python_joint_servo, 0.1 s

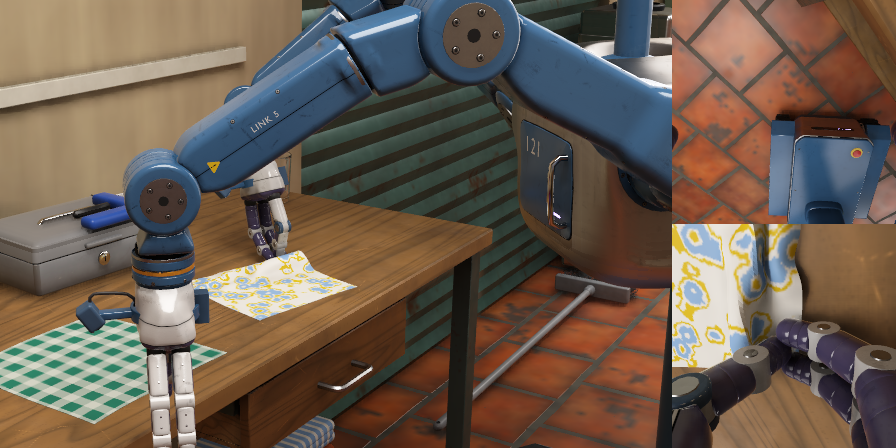R joints 146 55 97 -37 -60 64, 443 -411 23, -16 30 -94, 32 -88 -34, 0, tips 0 -4 144, 12 4 146, -12 5 146. L joints 125 0 66 0 -57 90, 660 225 70, 0 0 -100, 0 -100 0, 126, tips 0 75 145, 12 -74 147, -12 -74 147. Torso joints 616. Camera 717 1200 567, -21 -93 -29, -98 22 1
right.servo_j([2.545, 0.952, 1.690, -0.653, -1.052, 1.125])
right.gripper.move(0.000)
right.move_thumb(0.000, -0.004, 0.144)
right.move_index(0.012, 0.004, 0.146)
right.move_middle(-0.012, 0.005, 0.146)
left.servo_j([2.176, 0.000, 1.154, -0.001, -1.003, 1.572])
left.gripper.move(0.126)
left.move_thumb(0.000, 0.075, 0.145)
left.move_index(0.012, -0.074, 0.147)
left.move_middle(-0.012, -0.074, 0.147)
torso.move(0.616)

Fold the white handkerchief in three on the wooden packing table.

right.servo_j([2.525, 0.952, 1.698, -0.657, -1.028, 1.125])
left.servo_j([2.176, 0.000, 1.152, -0.001, -1.004, 1.572])
